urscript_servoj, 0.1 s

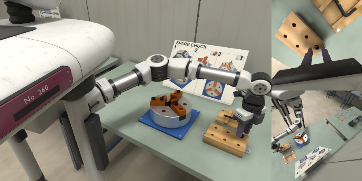R joints 33 100 98 65 77 87 -142, 508 -585 915, 0 0 -100, 71 -71 0, 30. Torso joints 609. Base. Camera -150 -406 1463, 79 33 -52, 36 -93 -4
servoj([0.5817, 1.7489, 1.7103, 1.1270, 1.3474, 1.5260, -2.4765])
rq_move(186)
set_torso([0.609])
set_base([0.000, 0.000, 0.0000])

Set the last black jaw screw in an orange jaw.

servoj([0.5752, 1.7346, 1.7149, 1.1363, 1.3539, 1.5063, -2.4786])
rq_move(200)
set_base([0.000, 0.000, 0.0002])
